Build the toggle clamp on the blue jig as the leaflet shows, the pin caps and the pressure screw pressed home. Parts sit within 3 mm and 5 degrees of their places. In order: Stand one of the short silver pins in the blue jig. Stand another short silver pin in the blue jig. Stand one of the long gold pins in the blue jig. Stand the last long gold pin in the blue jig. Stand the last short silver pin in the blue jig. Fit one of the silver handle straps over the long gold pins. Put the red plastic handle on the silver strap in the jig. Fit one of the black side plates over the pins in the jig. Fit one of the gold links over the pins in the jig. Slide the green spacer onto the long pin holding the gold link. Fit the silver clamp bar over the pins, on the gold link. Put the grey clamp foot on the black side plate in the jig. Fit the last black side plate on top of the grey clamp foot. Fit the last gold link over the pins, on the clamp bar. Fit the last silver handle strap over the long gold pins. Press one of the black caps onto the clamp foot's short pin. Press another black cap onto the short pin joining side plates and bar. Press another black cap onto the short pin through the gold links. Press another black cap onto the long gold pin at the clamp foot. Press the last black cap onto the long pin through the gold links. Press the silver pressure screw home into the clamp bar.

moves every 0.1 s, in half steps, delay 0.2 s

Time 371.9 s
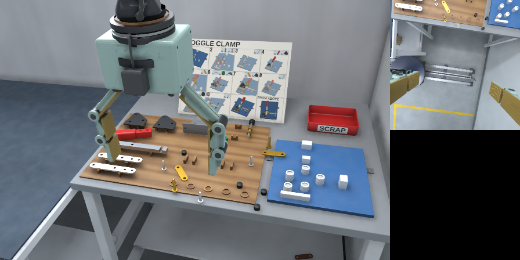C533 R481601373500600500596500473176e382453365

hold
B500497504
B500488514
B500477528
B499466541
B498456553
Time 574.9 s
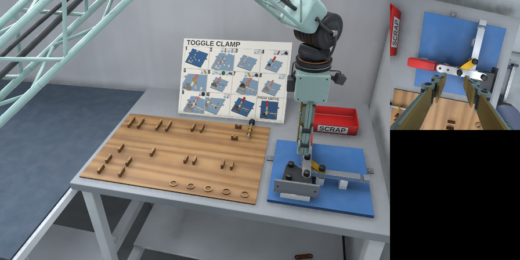C533 R571657465500600500486500401049e485510413

R477506538499434503500
R479508538498434501500
R479508538500436500500
R478508536501436502500
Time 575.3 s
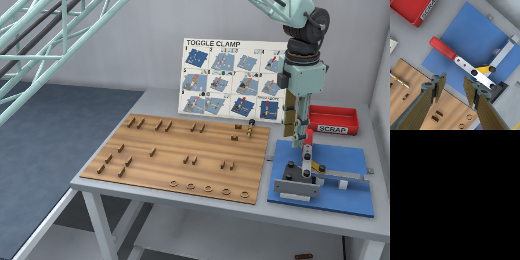C533 R566658474500600498536499407049e483512419

R478508536499436503500
R477510538499436503500
R477510538499436503500
R480508537501436502500
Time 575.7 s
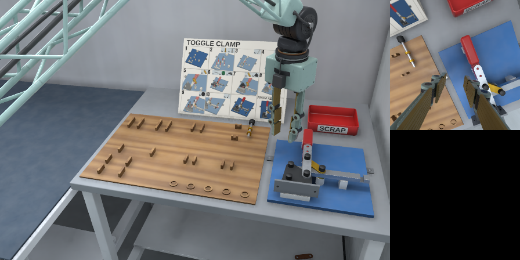C533 R561660482499600497577499436049e480515425

R479508538501436502500
R478510536501436502500
R478510536499436503500
R477510538499436503500
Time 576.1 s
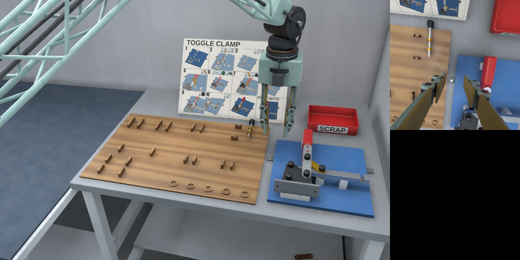C533 R556662491499600496598500481049e478517430

R477510538500436504500
R478510536502436504500
R479510538502436504500
R479510538502434504500
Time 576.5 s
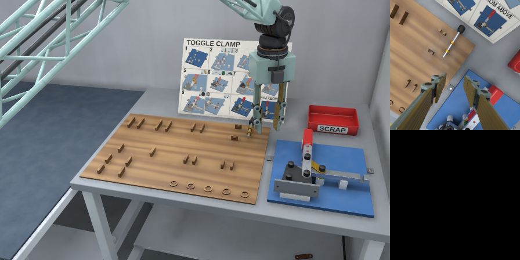C533 R551664499499600495595503531049e476521436

R480512537500434504500
R478512536500436504500
R477514538502438504500
R479514538502438504500
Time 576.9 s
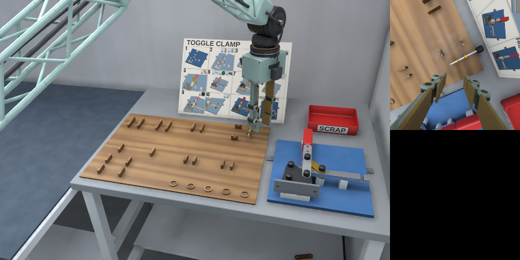C533 R547667507498600494567506574049e474525441

R479518535501446502500
R480522532501464502500
R487518522501482502500
R495516512
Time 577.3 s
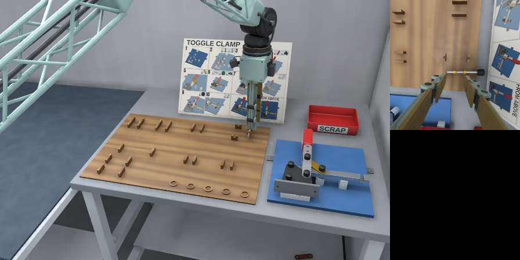C533 R542670515498600493529507595049e471530447

R497510504
R498504501502500499500
hold
hold
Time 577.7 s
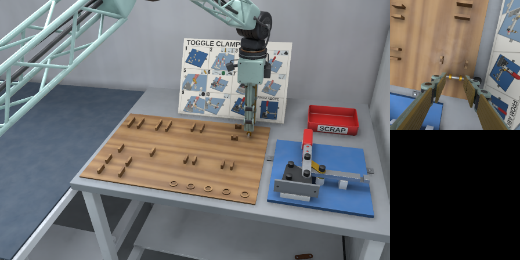C533 R540673518498600493525507597049e471531448

hold
R500510500
R500518500
R502520499
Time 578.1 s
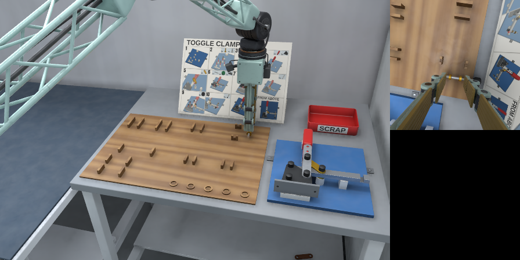C533 R540673518498600494524506597049e471531448

R502512499
R500506500
R498502501500500500460
R500500500500500500460
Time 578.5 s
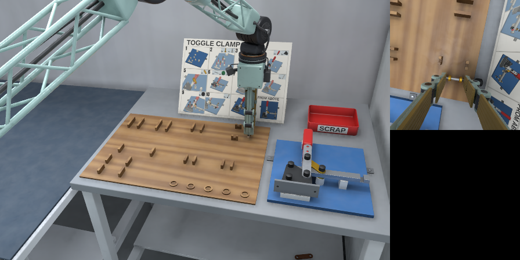C533 R541677518498600494524507597049e472533449

R500500500500500500460
hold
R500500500500500500462
hold
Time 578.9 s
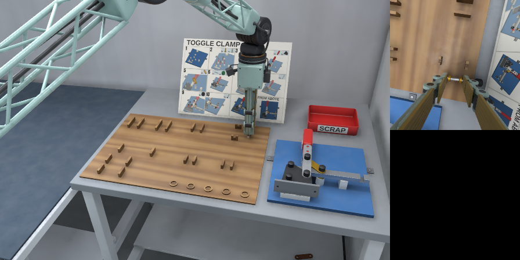C533 R540677518498600494524507597037e472533449

R500498500
R500484500
R500468500
R501452497
R504448496500502500500
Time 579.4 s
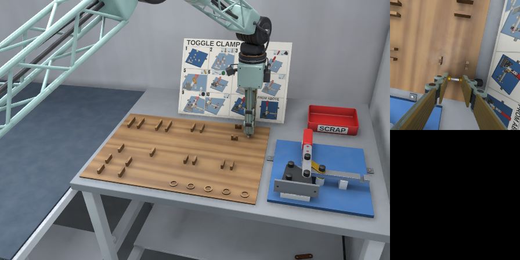C533 R540675518498600494524507597037e471531448

R513450485500510500500
R523456475500518500500
R533466463500534500500
R540472455499550498500
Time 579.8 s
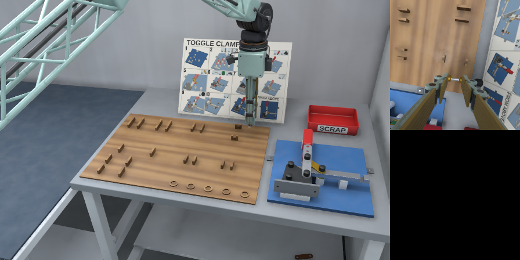C533 R542664515499600494530506595037e471524444

R544482449499560498500
R547490447498566496500
R549494446500568496500
R548494445500566496500
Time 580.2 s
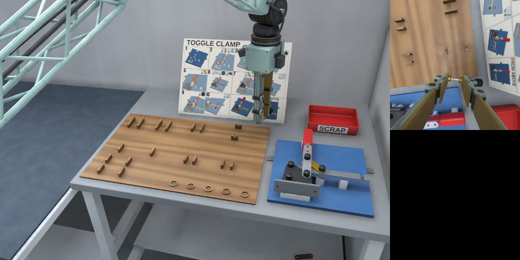C533 R551658505498600495565505576037e476522437

R548496445500566496500
R551496445500568496500
R551496445498568496500
R551496445498566496500
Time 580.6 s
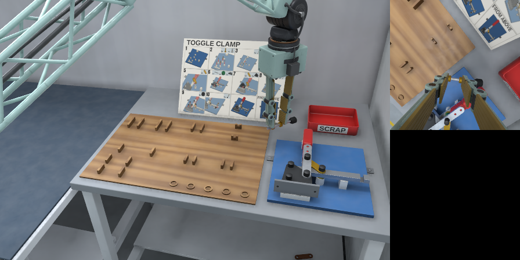C533 R562658493498600496594503533037e482520429

R549498446500566496500
R548498445500568496500
R548496445500568496500
R549498446500566496500
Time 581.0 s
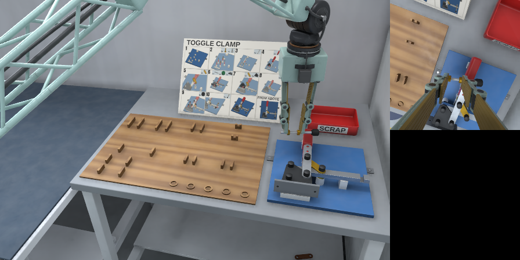C533 R573657480499600497598501480037e488521421

R549496446501566497500
R549498446501568497500
R548498445499568498500
R547498445499566498500
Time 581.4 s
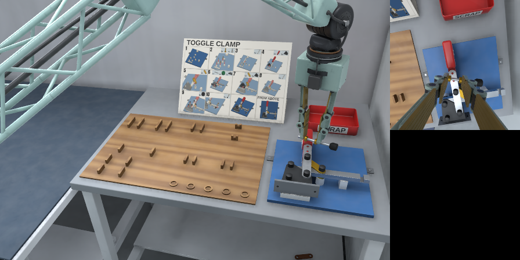C533 R584656468499600498575500433037e493522413

R549496446500568496500
R549496446500568496500
R549502446501568497500
R549506446501566497500
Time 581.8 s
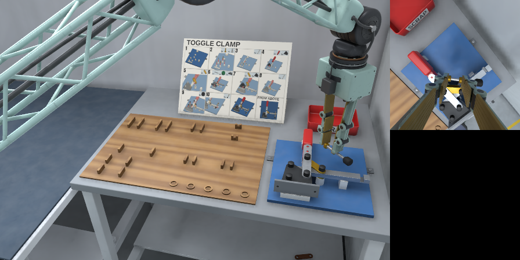C533 R594655456499600499530499405037e499525406

R547510447499556498500
R543516452499546498500
R533524463501530497500
R521526476501514497500
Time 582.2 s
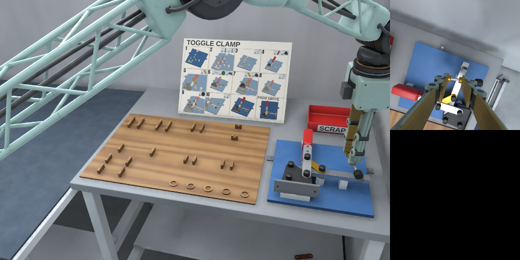C533 R605657444499600500484499401037e505531399

R510522488499506498500
R504516496
R502506499
hold
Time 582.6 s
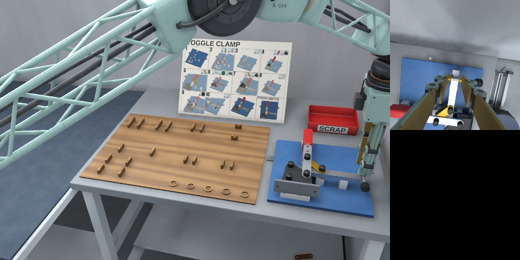C533 R609662439500600500472500404037e508535397

hold
R500500500
R500502500
R499506498502498499500
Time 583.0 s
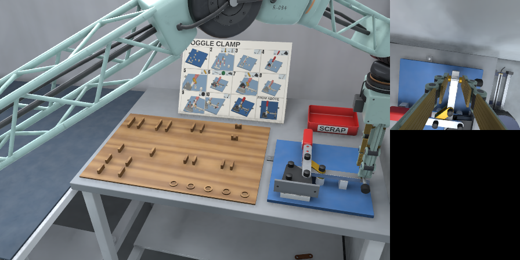C533 R609663439500600500473500404037e508534397

R499508498
R500508500
R501508502
R500510500
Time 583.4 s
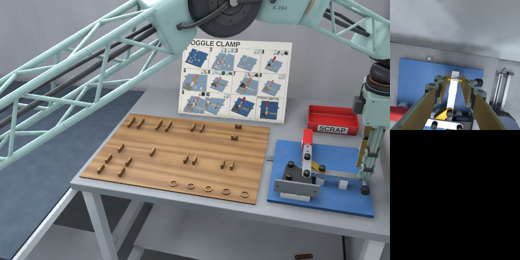C533 R609664439501600501473501404037e508534397

R500510500
R500510500
R500510500
R500512500
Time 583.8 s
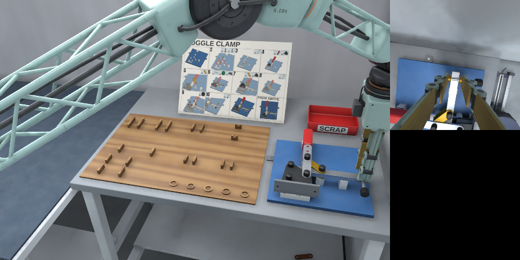C533 R609666439500600501473501404037e508536397

R500512500
R500510500
R500510500
R500514500
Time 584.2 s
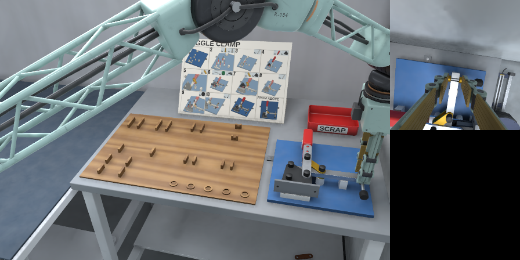C533 R609669439500600501473501404037e509537397

R500520500
R500522500
R500524500
hold
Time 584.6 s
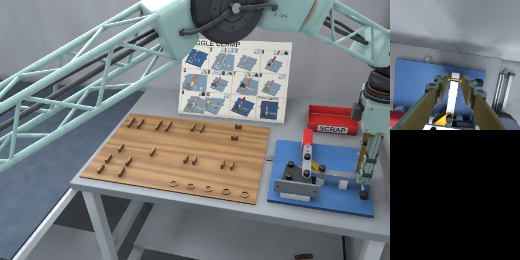C533 R609669439501600501473501404037e509537397

R500518500
R500514500
R500510500
R500504500
R500500500
R500496500
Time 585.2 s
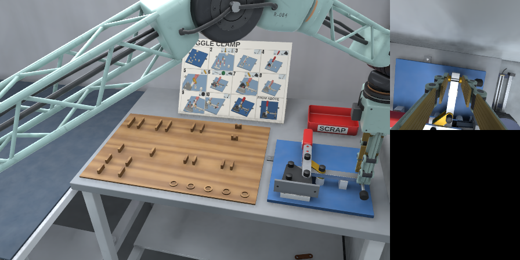C533 R609669439501600500473501404037e509537397

hold
hold
R500496500501500502510
hold
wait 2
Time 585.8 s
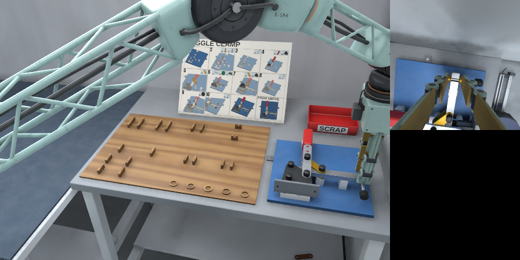C533 R609668439500600501473501404046e509537397

R500494500
R500478500
R496456497500500500513
R490436494
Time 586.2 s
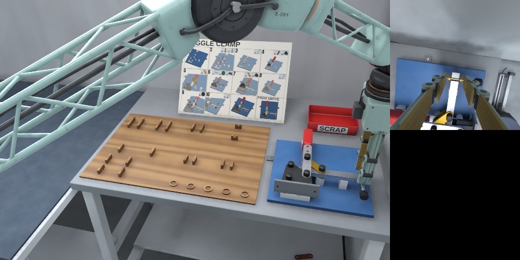C533 R609666439500600501473501404047e508536397

R479424490
R469418487498500501500
R461426484
R460436482
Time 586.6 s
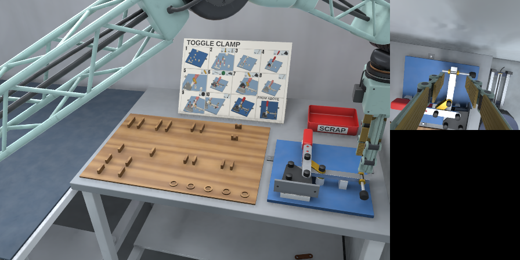C533 R605650437501600501473501404060e502522395

R467448483
R473460487
R480472492
R487482496
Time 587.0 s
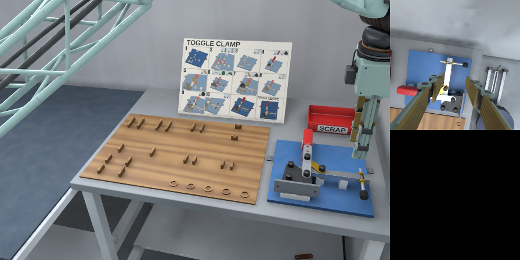C533 R597638434501600501473501404060e495508391

R492492497
R497496499
hold
hold
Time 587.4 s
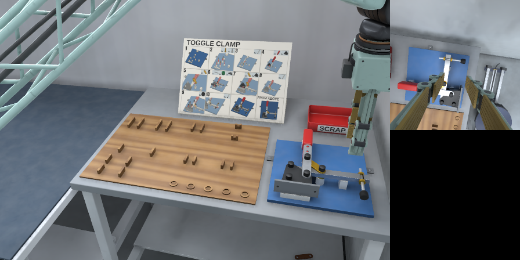C533 R595635433500600500473501404060e494506391

hold
hold
hold
hold
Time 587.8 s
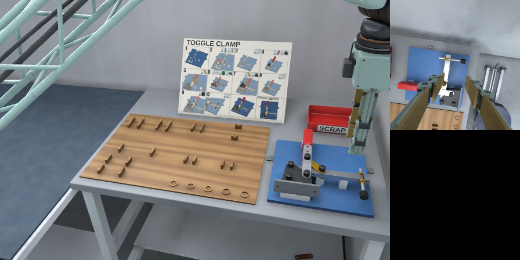C533 R595635433500600500473500404060e494507391

hold
hold
hold
hold
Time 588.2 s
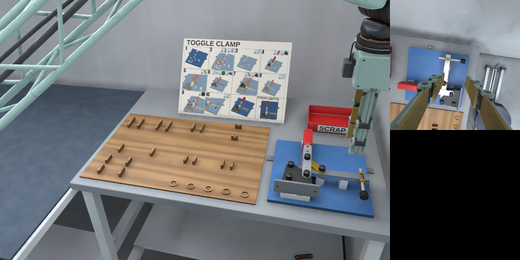C533 R595635433500600500473500404060e494507391

hold
hold
hold
hold
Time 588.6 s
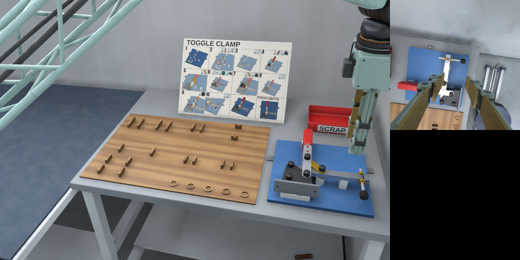C533 R595635433500600500473500404060e494507391

done
